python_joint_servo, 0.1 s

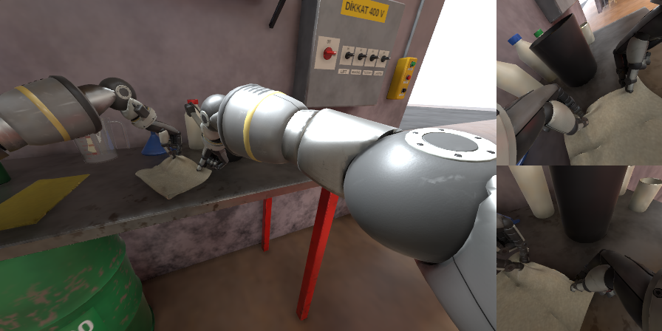R joints 154 -23 -92 44 -87 61 -89, 755 343 929, -24 59 -77, 94 -7 -35, 0, tips 12 35 106, 14 44 106, 6 37 55, -8 34 50, -18 34 45. L joints -11 106 76 82 105 -70 0, 759 446 951, -6 -14 -99, -98 18 3, 0, tips 13 -34 104, 14 -46 104, 6 -38 53, -9 -36 47, -18 -35 43. Torso joints 28. Head 24 24. Camera 406 38 1132, 84 37 -41, 41 -91 0
right.servo_j([2.684, -0.407, -1.600, 0.760, -1.526, 1.067, -1.550])
right.gripper.move(0.000)
right.move_thumb(0.012, 0.035, 0.106)
right.move_index(0.014, 0.044, 0.106)
right.move_middle(0.006, 0.037, 0.055)
right.move_ring(-0.008, 0.034, 0.050)
right.move_little(-0.018, 0.034, 0.045)
left.servo_j([-0.187, 1.843, 1.325, 1.429, 1.826, -1.224, -0.006])
left.gripper.move(0.000)
left.move_thumb(0.013, -0.034, 0.104)
left.move_index(0.014, -0.046, 0.104)
left.move_middle(0.006, -0.038, 0.053)
left.move_ring(-0.009, -0.036, 0.047)
left.move_little(-0.018, -0.035, 0.043)
torso.move(0.028)
head.move(0.419, 0.417)

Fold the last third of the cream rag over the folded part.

right.servo_j([2.721, -0.384, -1.595, 0.875, -1.625, 1.054, -1.466])
right.move_thumb(0.015, 0.057, 0.098)
right.move_index(0.018, 0.024, 0.097)
right.move_middle(0.006, 0.037, 0.054)
right.move_ring(-0.008, 0.035, 0.048)
right.move_little(-0.018, 0.035, 0.044)
left.servo_j([-0.170, 1.788, 1.334, 1.496, 1.804, -1.191, 0.013])
left.move_thumb(0.014, -0.044, 0.099)
left.move_index(0.016, -0.034, 0.099)
left.move_ring(-0.009, -0.037, 0.047)
head.move(0.417, 0.417)
